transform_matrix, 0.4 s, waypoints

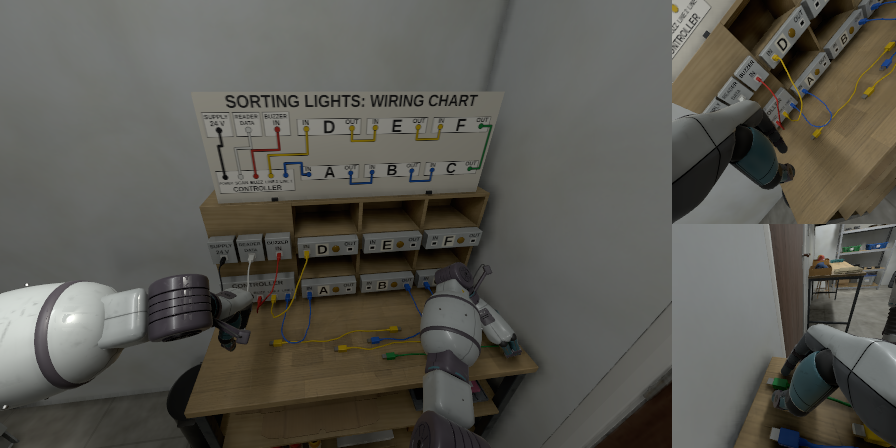R 639 -520 19, 6 -59 -80, -100 -9 -1, 17, tips 23 32 153, 23 83 155, 8 55 93. L 542 237 184, 3 18 -98, -99 14 0, 11, tips 22 -36 153, 24 -80 155, 9 -55 93. Base. Head 0 29. Camera 156 1 695, 88 0 -48, 0 -100 0
right matrix: 0.072 -0.996 0.060 0.639 -0.801 -0.093 -0.591 -0.520 0.594 -0.006 -0.804 0.019; gripper: 0.017; thumb: 0.023 0.032 0.153; index: 0.023 0.083 0.155; middle: 0.008 0.055 0.093
left matrix: -0.137 -0.990 0.028 0.542 -0.974 0.140 0.177 0.237 -0.179 -0.003 -0.984 0.184; gripper: 0.011; thumb: 0.022 -0.036 0.153; index: 0.024 -0.080 0.155; middle: 0.009 -0.055 0.093
base: 0.000 0.000 0.000
head: -0.001 0.501

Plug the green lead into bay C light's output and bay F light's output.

right matrix: 0.075 -0.996 0.054 0.639 -0.803 -0.093 -0.589 -0.521 0.591 0.001 -0.807 0.016; gripper: 0.012; thumb: 0.020 0.036 0.153; index: 0.023 0.079 0.155
left matrix: -0.137 -0.990 0.028 0.543 -0.974 0.140 0.177 0.237 -0.179 -0.003 -0.984 0.184; index: 0.023 -0.079 0.155
